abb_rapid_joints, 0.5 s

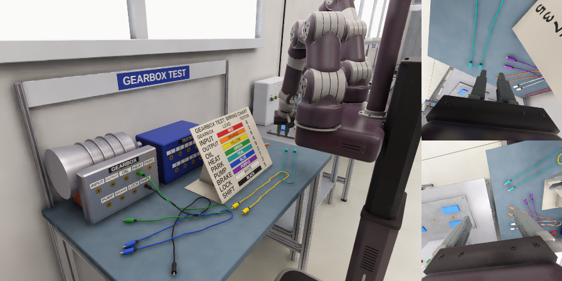R joints 41 22 1 116 0 41 -40, 332 -422 1177, 0 0 -100, 0 100 0, 94. L joints -53 19 62 76 -65 -4 58, 316 -179 1005, 20 -37 -91, 88 47 0, 25. Torso joints 878. Base. Camera -156 966 1431, 58 -73 -36, -78 -62 0
T_ROB_R: MoveAbsJ [40.6,21.7,0.8,116.4,0.0,40.9,-40.3], vmax, fine, tool0;
T_ROB_R: g_MoveTo 94.0;
T_ROB_L: MoveAbsJ [-53.3,18.9,61.9,75.8,-65.3,-3.9,57.6], vmax, fine, tool0;
T_ROB_L: g_MoveTo 25.2;
Set_torso [878.1];
Set_base [0.0,0.0,0.0];

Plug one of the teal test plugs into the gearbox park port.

T_ROB_R: MoveAbsJ [40.5,21.6,0.8,116.4,0.0,41.0,-40.3], vmax, fine, tool0;
T_ROB_L: MoveAbsJ [-62.4,51.3,38.7,65.4,-64.5,-2.7,59.6], vmax, fine, tool0;
